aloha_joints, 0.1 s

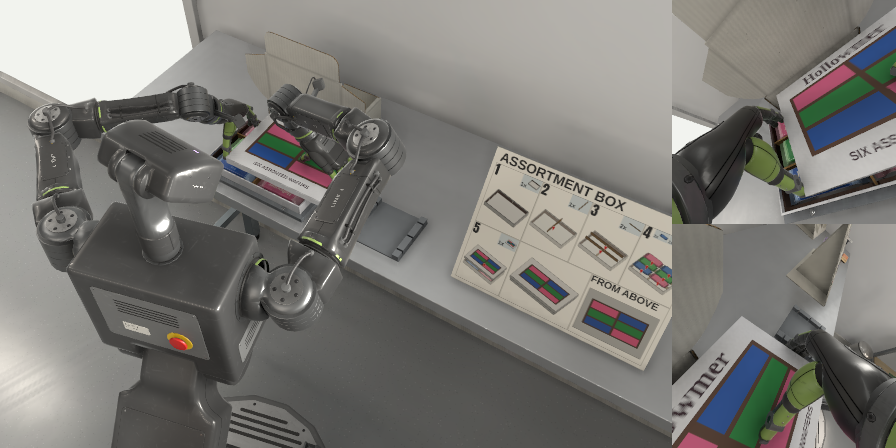R joints 108 14 -114 83 -83 102 -15, 511 -125 70, 12 8 -99, -19 -98 -10, 96, tips 13 -31 114, 19 99 125, 2 98 125, -12 97 121, -28 105 102. L joints 89 41 -88 104 57 -69 58, 554 127 71, 4 0 -100, -98 18 -4, 96, tips 16 13 123, 25 -105 124, 6 -107 125, -10 -41 66, -22 -39 59. Torso joints 380. Base. Camera -622 -559 1329, 60 23 -76, 32 -95 -3
[1.554, 0.714, -1.531, 1.814, 0.991, -1.205, 1.016, 1.00, 0.016, 0.013, 0.123, 0.025, -0.105, 0.124, 0.006, -0.107, 0.125, -0.010, -0.041, 0.066, -0.022, -0.039, 0.059, 1.888, 0.244, -1.989, 1.441, -1.451, 1.787, -0.253, 1.00, 0.013, -0.031, 0.114, 0.019, 0.099, 0.125, 0.002, 0.098, 0.125, -0.012, 0.097, 0.121, -0.028, 0.105, 0.102, 0.380, 0.000, 0.000, 0.000]

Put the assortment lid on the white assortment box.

[1.549, 0.740, -1.525, 1.811, 1.005, -1.182, 0.981, 1.00, 0.023, 0.013, 0.123, 0.029, -0.104, 0.124, 0.006, -0.107, 0.125, -0.010, -0.041, 0.065, -0.021, -0.039, 0.059, 1.877, 0.196, -1.973, 1.389, -1.441, 1.787, -0.253, 1.00, 0.013, -0.031, 0.114, 0.021, 0.088, 0.127, 0.004, 0.088, 0.124, -0.011, 0.092, 0.122, -0.028, 0.104, 0.102, 0.380, 0.000, 0.000, 0.000]
